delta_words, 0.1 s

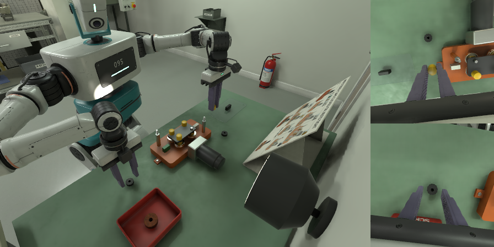R -196 536 366, 0 100 0, 69 0 73, 44. L 116 446 655, 1 100 0, -69 0 -73, 21. Base. Camera 575, -1 64 77, 100 1 0

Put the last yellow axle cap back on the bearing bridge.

R right 0 L left 34 up 8 near 31 tipaway 0 close 21 B500500500
